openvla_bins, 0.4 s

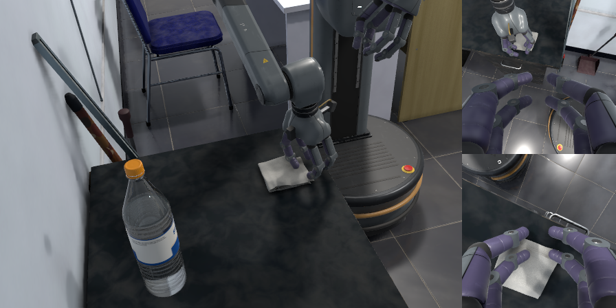R 198 25 1226, 16 71 69, 62 47 -63, 32, tips 22 -26 176, 22 25 176, -22 26 175, -22 -26 176. L 346 -264 1217, -45 82 35, -40 -54 75, 23, tips 22 21 176, 22 -21 176, -22 -21 176, -22 21 176. Camera 817, -10 -78 -62

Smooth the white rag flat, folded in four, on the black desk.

129 127 130 127 139 135 67 128 125 128 128 131 128 128 132 129 128 124 128 128 128 128 128 128 128 38 128 128 128 128 128 128 128 128 128 128 128 128
